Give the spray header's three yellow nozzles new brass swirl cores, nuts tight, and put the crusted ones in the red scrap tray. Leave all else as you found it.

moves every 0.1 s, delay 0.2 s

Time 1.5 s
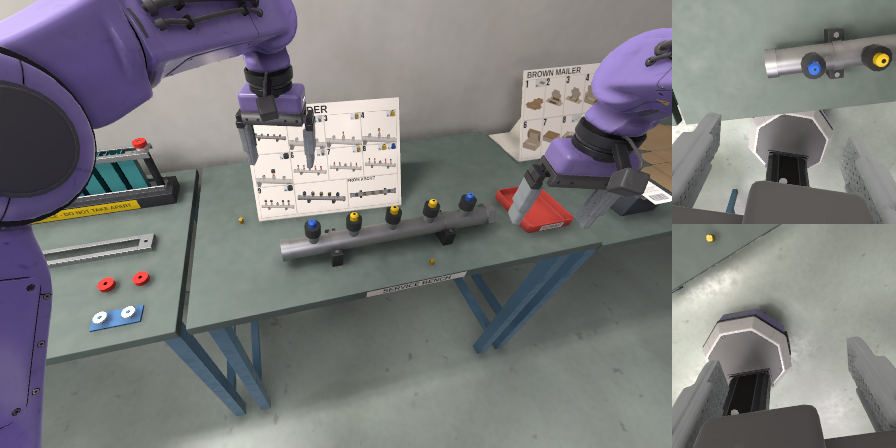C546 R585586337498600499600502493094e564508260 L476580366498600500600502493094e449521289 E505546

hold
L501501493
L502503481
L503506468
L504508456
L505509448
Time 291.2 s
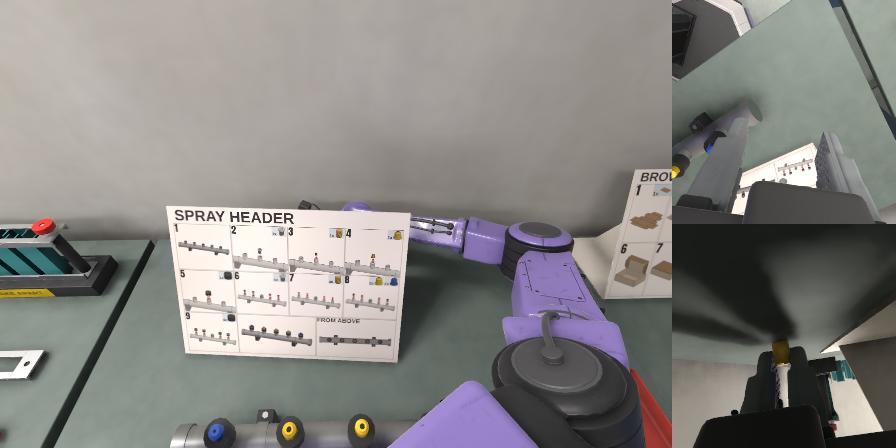C545 R466650369417556501500502400011e581597329 L416581263502600499425502566054e376557194 E467546

R500495500e501502499
R501490500
R506483499
R512479499
R520476499
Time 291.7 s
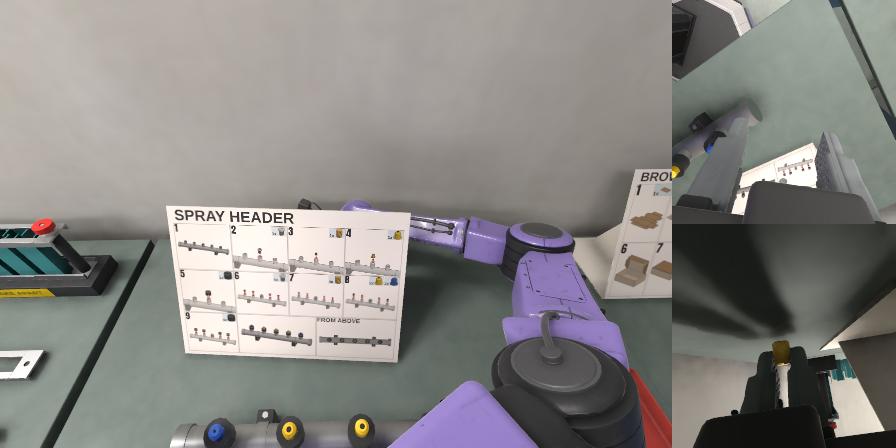C545 R467647369417556501500502400011e582597329 L416581263502600499425502566054e376557193 E467546

R527476500
R532476501
R535477501
R536477501
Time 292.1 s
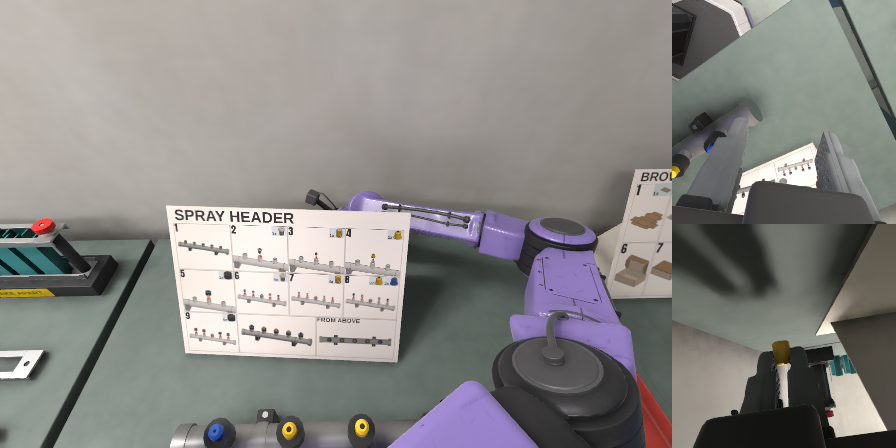C545 R474640369417556502499502400011e589592327 L416581263502600499425502566054e376557194 E467546

R535478501
R533480501
R529482501
R524485501
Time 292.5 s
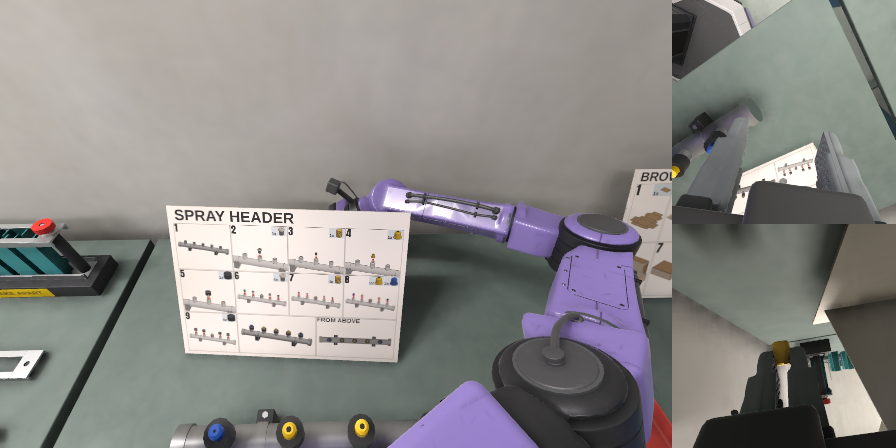C545 R484633370417556502499502400011e596586323 L416581263502600499425502566054e376557194 E467546

R519488501
R512492500
hold
hold
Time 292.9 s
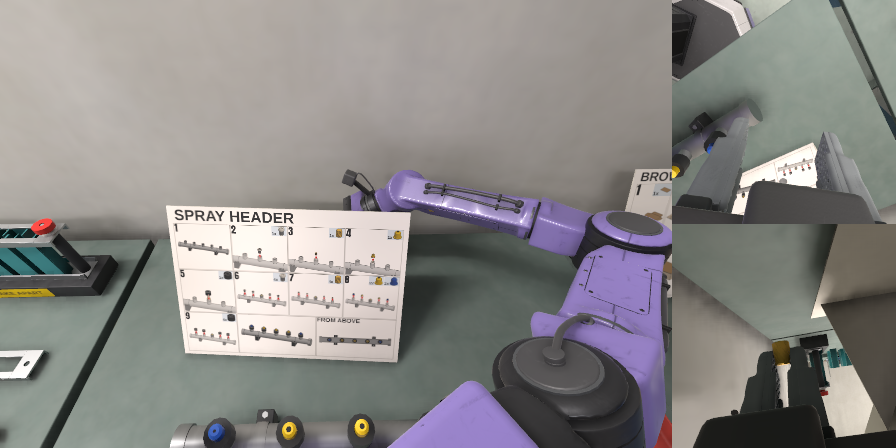C545 R491629370417556501500502400011e600582319 L416581263502600499425502566054e376557194 E467546

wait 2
R500500500
hold
Re499495502
hold
Re499491503
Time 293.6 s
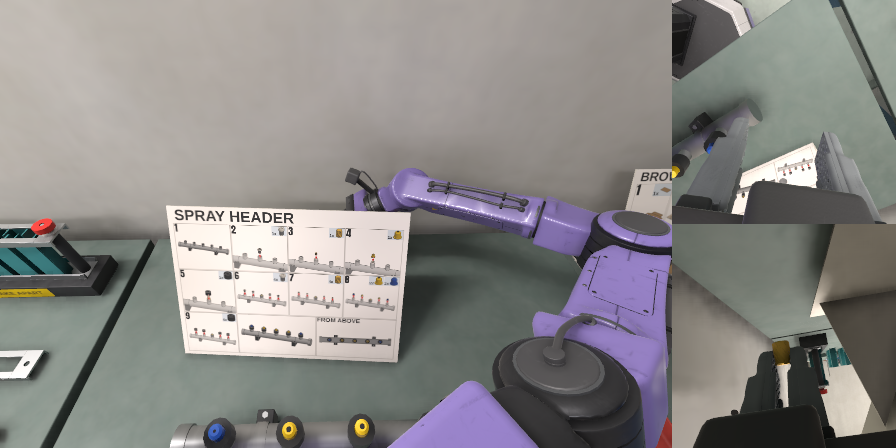C545 R492629370417556501500502400011e601582319 L416581263502600499425502566054e376557194 E467546

hold
Re499490502 Le500501500
hold
Re499490502 Le500501499
